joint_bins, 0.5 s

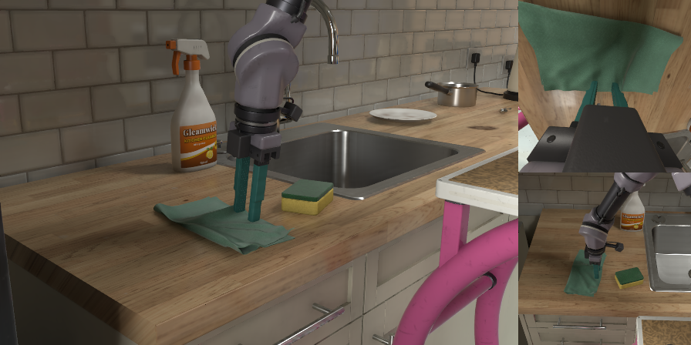R joints -49 41 5 112 -34 29 -15, 580 322 928, 16 -2 -99, 98 -10 16, 27. Camera -56 944 1236, 67 -69 -27, -72 -70 0

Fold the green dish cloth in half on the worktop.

147 132 143 119 135 141 107 142
